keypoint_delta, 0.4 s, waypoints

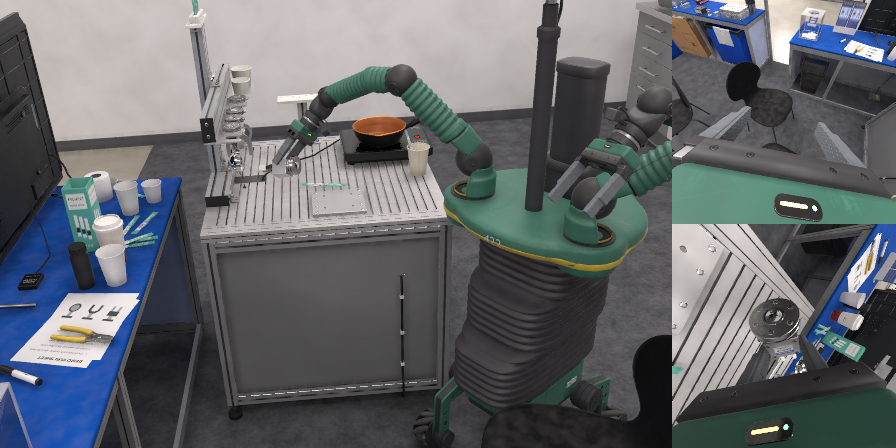R -225 870 2112, -64 74 -23, -40 -57 -72, 48. L 446 643 1271, -68 65 -34, -30 17 94, 110. Base. Camera 1035, -2 46 89, 100 5 0

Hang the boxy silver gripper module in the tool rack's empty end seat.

R504469478503496474477493554 L501498500499500500499500500 B500500500
